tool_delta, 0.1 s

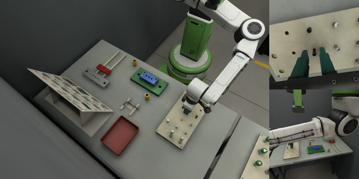R 233 937 442, 0 100 0, -61 0 -79, 28. Base. Camera 993, -5 85 53, 100 6 0

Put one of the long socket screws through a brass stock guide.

R500500502500500500500 B500500500
